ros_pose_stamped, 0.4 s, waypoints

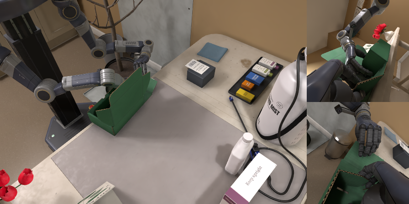R 454 211 782, 0 -2 -100, -4 100 -2, 48, tips 15 16 125, 21 78 126, 4 78 125, -13 78 121, -27 80 109. L 421 329 784, 59 -54 -60, -10 69 -72, 0, tips 16 -38 124, 21 -51 125, 5 -50 124, -12 -47 122, -28 -49 109. Base. Camera 1181 -284 1719, -47 44 -76, 73 68 -6
right_pose: {position: {x: 0.4537, y: 0.2106, z: 0.7821}, orientation: {x: 0.022, y: -1.000, z: 0.009, w: 0.001}}
right_gripper: {position: 0.0475}
right_thumb: {thumb_x: 0.0151, thumb_y: 0.0156, thumb_z: 0.1246}
right_index: {index_x: 0.0210, index_y: 0.0783, index_z: 0.1256}
right_middle: {middle_x: 0.0042, middle_y: 0.0780, middle_z: 0.1252}
right_ring: {ring_x: -0.0125, ring_y: 0.0780, ring_z: 0.1215}
right_little: {little_x: -0.0272, little_y: 0.0801, little_z: 0.1091}
left_pose: {position: {x: 0.4205, y: 0.3293, z: 0.7844}, orientation: {x: -0.167, y: 0.879, z: -0.358, w: 0.268}}
left_gripper: {position: 0.0000}
left_thumb: {thumb_x: 0.0159, thumb_y: -0.0380, thumb_z: 0.1237}
left_index: {index_x: 0.0209, index_y: -0.0510, index_z: 0.1254}
left_middle: {middle_x: 0.0050, middle_y: -0.0496, middle_z: 0.1245}
left_ring: {ring_x: -0.0119, ring_y: -0.0471, ring_z: 0.1215}
left_little: {little_x: -0.0278, little_y: -0.0489, little_z: 0.1093}
base: {forward: 0.0000, left: 0.0000, turn_left: 0.000}

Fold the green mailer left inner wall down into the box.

right_pose: {position: {x: 0.4603, y: 0.1752, z: 0.7702}, orientation: {x: 0.019, y: -1.000, z: 0.011, w: -0.002}}
right_gripper: {position: 0.0478}
right_thumb: {thumb_x: 0.0149, thumb_y: 0.0153, thumb_z: 0.1243}
right_index: {index_x: 0.0209, index_y: 0.0781, index_z: 0.1256}
right_middle: {middle_x: 0.0043, middle_y: 0.0777, middle_z: 0.1257}
right_ring: {ring_x: -0.0126, ring_y: 0.0779, ring_z: 0.1215}
right_little: {little_x: -0.0273, little_y: 0.0809, little_z: 0.1091}
left_pose: {position: {x: 0.4202, y: 0.3288, z: 0.7845}, orientation: {x: -0.168, y: 0.882, z: -0.353, w: 0.265}}
left_gripper: {position: 0.0006}
left_thumb: {thumb_x: 0.0192, thumb_y: -0.0693, thumb_z: 0.1071}
left_index: {index_x: 0.0189, index_y: -0.0316, index_z: 0.1148}
left_middle: {middle_x: 0.0047, middle_y: -0.0411, middle_z: 0.1189}
left_ring: {ring_x: -0.0111, ring_y: -0.0429, ring_z: 0.1196}
left_little: {little_x: -0.0278, little_y: -0.0488, little_z: 0.1093}
base: {forward: 0.0000, left: -0.0003, turn_left: 0.000}
